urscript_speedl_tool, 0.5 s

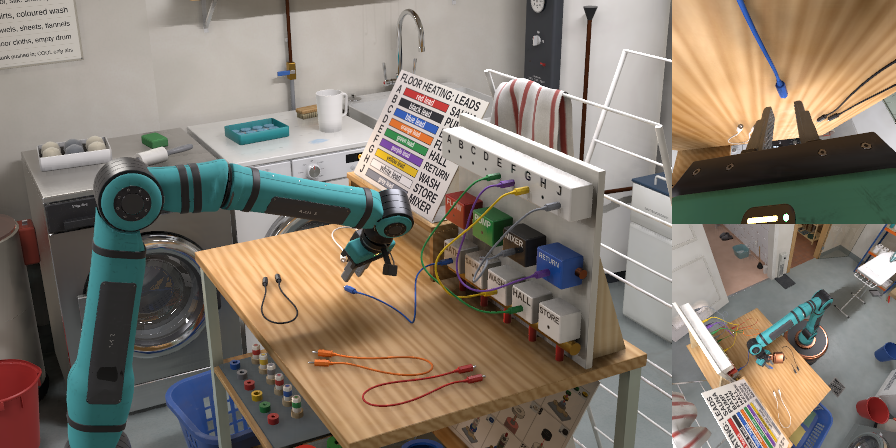R 2 881 1916, -39 81 44, -75 0 -66, 29. Camera 932, -2 37 93, 100 4 0

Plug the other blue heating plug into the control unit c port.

speedl(in_tool([0.031, 0.000, 0.044, 0.00, -0.04, 0.00]), a=5)
rq_move(188)
